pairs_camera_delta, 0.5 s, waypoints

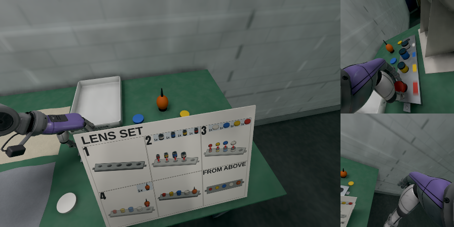R 324 -131 170, 0 64 77, 21 -75 63, 96, tips 15 -12 123, 21 106 124, 4 106 125, -13 107 122. L -293 91 521, 0 64 77, -74 51 -43, 29, tips 15 -22 125, 24 -64 126, 6 -67 125, -10 -42 56. Base. Head 12 50. Camera 540, 0 -64 -77

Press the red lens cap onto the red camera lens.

R: position x=+0 y=+0 z=+0 thumb thumb_x=+0 thumb_y=+0 thumb_z=+0 ring ring_x=+0 ring_y=+0 ring_z=+0 | L: position x=+10 y=-6 z=+16 rotation rx=+0.2 ry=+0.6 rz=+0.7 grip=-15 thumb thumb_x=+2 thumb_y=-23 thumb_z=-5 index index_x=-2 index_y=+11 index_z=-3 middle middle_x=+0 middle_y=+11 middle_z=-4 ring ring_x=+0 ring_y=+0 ring_z=+0 | base forward=+0 left=+0 turn_left=+0.0
